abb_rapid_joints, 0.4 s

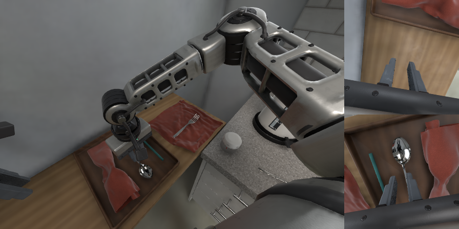R joints 101 13 -112 108 -86 68 67, 347 -1 52, 0 0 -100, -43 90 0, 21. L joints 81 77 -80 132 -89 85 -12, 329 258 112, 5 -12 -99, -92 -40 0, 26. Torso joints 475. Base. Head -22 45. Camera 116 -30 441, 66 -27 -71, -37 -93 0
T_ROB_R: MoveAbsJ [100.8,12.7,-112.2,108.4,-85.7,68.1,67.4], vmax, fine, tool0;
T_ROB_R: g_MoveTo 20.7;
T_ROB_L: MoveAbsJ [81.0,76.7,-80.2,132.1,-89.5,85.0,-11.5], vmax, fine, tool0;
T_ROB_L: g_MoveTo 25.8;
Set_torso [475.4];
Set_base [0.0,0.0,0.0];
Set_head [-22.0,45.0];

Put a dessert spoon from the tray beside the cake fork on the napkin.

T_ROB_R: MoveAbsJ [100.2,11.9,-112.5,108.1,-86.5,67.7,67.4], vmax, fine, tool0;
Set_base [0.1,0.0,0.0];
